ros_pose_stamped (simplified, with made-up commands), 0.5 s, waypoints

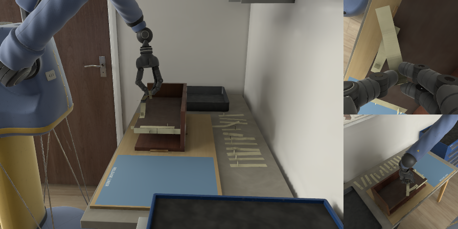R 611 14 228, 11 -22 -97, 90 43 0, 1, tips 0 -15 175, 15 6 177, -15 10 176. Base. Camera 815 -1462 649, -6 94 -34, 100 7 0
pose: {position: {x: 0.6106, y: 0.0138, z: 0.2283}, orientation: {x: 0.530, y: 0.839, z: -0.064, w: 0.103}}
gripper: {position: 0.0010}
thumb: {thumb_x: 0.0000, thumb_y: -0.0155, thumb_z: 0.1750}
index: {index_x: 0.0152, index_y: 0.0056, index_z: 0.1775}
middle: {middle_x: -0.0152, middle_y: 0.0104, middle_z: 0.1758}
base: {forward: 0.0000, left: 0.0000, turn_left: 0.000}

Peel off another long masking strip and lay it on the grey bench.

pose: {position: {x: 0.6097, y: 0.0148, z: 0.2151}, orientation: {x: 0.530, y: 0.839, z: -0.064, w: 0.103}}
gripper: {position: 0.0000}
thumb: {thumb_x: 0.0000, thumb_y: -0.0112, thumb_z: 0.1733}
index: {index_x: 0.0152, index_y: 0.0013, index_z: 0.1762}
middle: {middle_x: -0.0152, middle_y: 0.0098, middle_z: 0.1761}
base: {forward: -0.0003, left: -0.0002, turn_left: 0.000}
